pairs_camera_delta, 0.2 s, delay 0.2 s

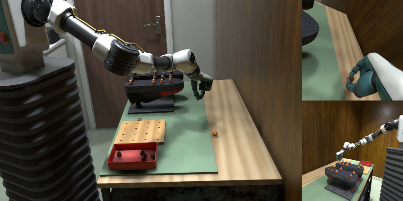R 217 -19 1364, 10 92 38, 73 -32 60, 5, tips 15 34 124, 16 61 125, 7 46 62, -10 43 55, -22 42 51. Base. Camera 1439, -9 -92 -38

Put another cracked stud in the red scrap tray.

position x=+1 y=+43 z=-8 rotation rx=+1.6 ry=+12.9 rz=+5.4 grip=-5 thumb thumb_x=+1 thumb_y=+17 thumb_z=-6 index index_x=+2 index_y=-15 index_z=-5 middle middle_x=+0 middle_y=+0 middle_z=+0 ring ring_x=+0 ring_y=+0 ring_z=+0 little little_x=+0 little_y=+0 little_z=+0 | base forward=+0 left=+0 turn_left=+0.0
